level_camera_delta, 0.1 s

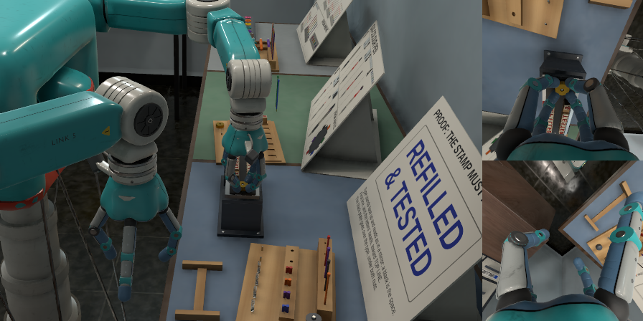R -119 498 618, 0 100 0, 100 0 0, 57, tips 0 -35 123, 96 0 109, 0 35 123, -95 0 110. L 29 574 932, 0 100 0, -62 0 -79, 17, tips 0 15 123, 16 0 122, 0 -16 123, -15 0 122. Base. Camera 678, 2 49 87, 100 -5 0

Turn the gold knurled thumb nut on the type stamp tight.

R500500500500500500501t500500500i500500500m500500500r498500498 L501500501500560500485t500489494i487500493m500516492r513500493 B500500500
